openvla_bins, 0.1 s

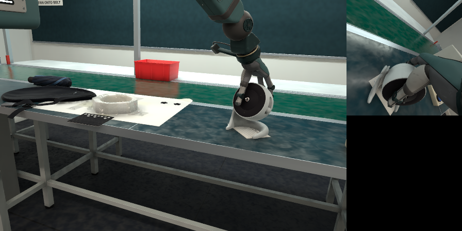R 239 -46 805, -6 96 28, 84 -10 53, 96, tips 15 -12 123, 21 106 124, 4 107 126. Camera 280, 3 -95 -30

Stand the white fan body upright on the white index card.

128 126 127 128 128 128 255 128 128 128 128 128 128 128 128 128
